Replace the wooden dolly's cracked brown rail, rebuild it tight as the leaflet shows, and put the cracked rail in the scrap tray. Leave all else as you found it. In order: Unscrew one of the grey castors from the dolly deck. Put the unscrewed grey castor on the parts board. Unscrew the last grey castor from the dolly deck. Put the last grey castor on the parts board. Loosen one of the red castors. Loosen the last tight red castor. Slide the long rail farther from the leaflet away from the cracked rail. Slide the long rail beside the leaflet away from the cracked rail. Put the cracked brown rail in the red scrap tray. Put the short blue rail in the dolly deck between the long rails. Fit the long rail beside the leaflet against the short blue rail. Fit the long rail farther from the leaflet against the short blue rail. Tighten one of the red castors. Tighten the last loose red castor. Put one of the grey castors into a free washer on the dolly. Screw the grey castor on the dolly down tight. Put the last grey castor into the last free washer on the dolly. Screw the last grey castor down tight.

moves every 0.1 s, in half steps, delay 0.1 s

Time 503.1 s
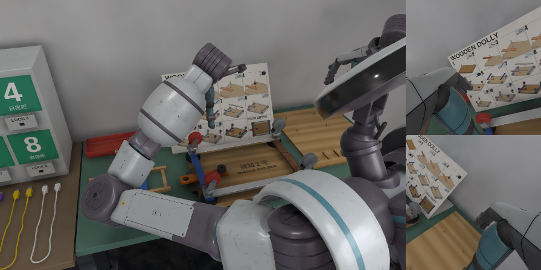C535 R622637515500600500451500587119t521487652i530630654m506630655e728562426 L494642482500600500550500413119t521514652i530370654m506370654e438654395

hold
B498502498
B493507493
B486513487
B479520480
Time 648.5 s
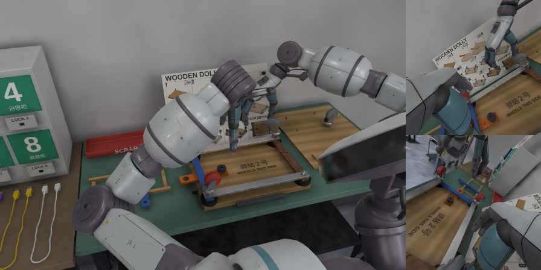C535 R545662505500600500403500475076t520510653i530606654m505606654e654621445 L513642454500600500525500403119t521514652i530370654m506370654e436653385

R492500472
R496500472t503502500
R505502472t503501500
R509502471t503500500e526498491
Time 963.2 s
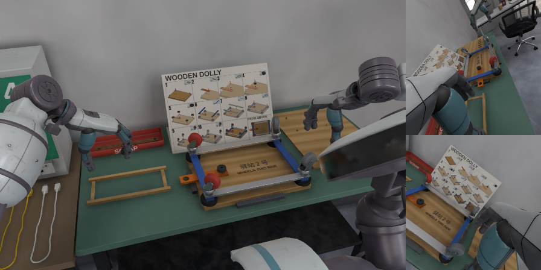C535 R585640447499600501467499594101t521497654i530619655m506618655e709600408 L431642424500600500417500444086t521495653i530389655m505389655e399625309

R538478480t500489499i499510499m500511500 Lt500511500i500489500m500489500
R539480481i500506499m500508500e525520472 Lt500511500i500489500m500489500
R538476480t500496499i500503499m500505500 Lt500511499i500490499m501488500
R525484487 Lt501508498i500493498
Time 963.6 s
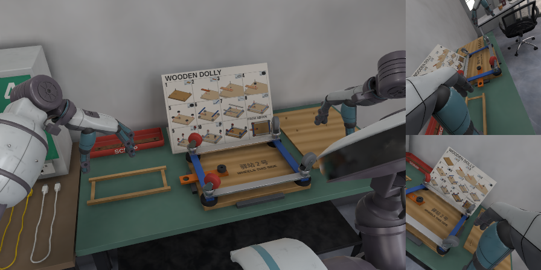C535 R593635443499600501467499594119t522487652i530629654m506629655e715604402 L431642424500600500417501444115t521509653i530374655m505375655e399625309

Li500496499
hold
hold
Ri500503499
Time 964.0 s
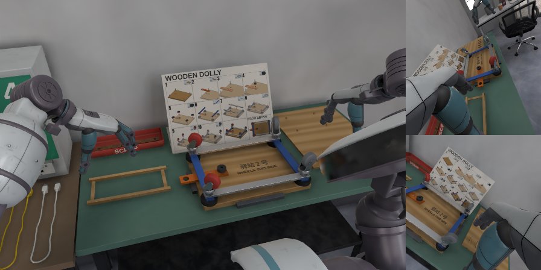C535 R594635442499600500467499594119t521486652i530627654m506630655e716604401 L431642424500600500417500444119t522514651i530372654m506371655e399625309

hold
hold
hold
L500500500
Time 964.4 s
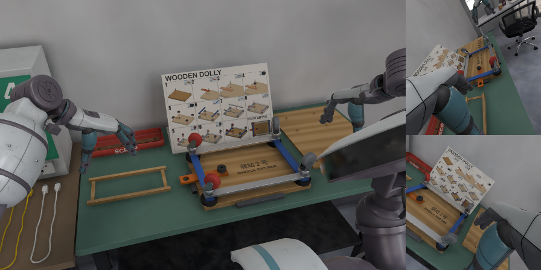C535 R594634442499600500467500594119t521486652i530629654m506630655e716604401 L431642424500600500417500444119t522514651i530372654m506370655e399625309

hold
hold
hold
hold
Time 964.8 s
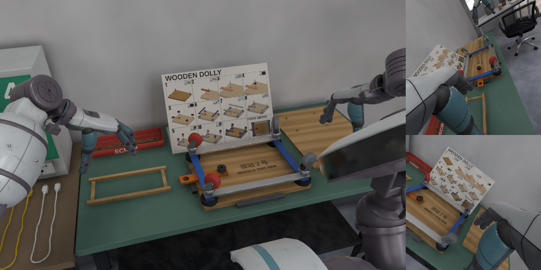C535 R594634442499600500467500594119t521486652i530629654m506630655e716604401 L431642424500600500417500444119t522514651i530372654m506370655e399625309

hold
hold
hold
hold
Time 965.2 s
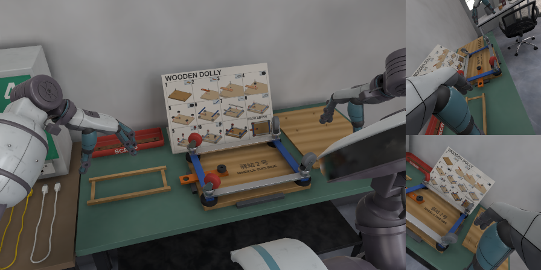C535 R594634442499600500467500594119t521486652i530629654m506630655e716604401 L431642424500600500417500444119t522514651i530372654m506370655e399625309

done
